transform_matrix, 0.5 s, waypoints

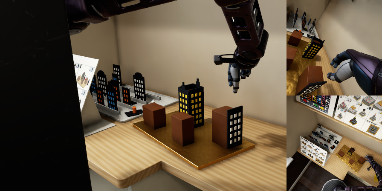R 62 -619 201, 23 -10 -97, 83 -51 25, 22, tips 13 22 105, 20 57 106, 5 57 105, -9 33 55, -18 33 50. Base. Camera -651 -8 486, 87 -39 -31, -43 -90 -8
matrix: 0.515 0.826 0.228 0.062 0.857 -0.506 -0.100 -0.619 0.033 0.247 -0.968 0.201; gripper: 0.022; thumb: 0.013 0.022 0.105; index: 0.020 0.057 0.106; middle: 0.005 0.057 0.105; ring: -0.009 0.033 0.055; little: -0.018 0.033 0.050
base: 0.000 0.000 0.000

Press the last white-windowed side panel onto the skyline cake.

matrix: 0.906 0.410 0.102 0.125 0.418 -0.905 -0.078 -0.681 0.060 0.113 -0.992 0.203
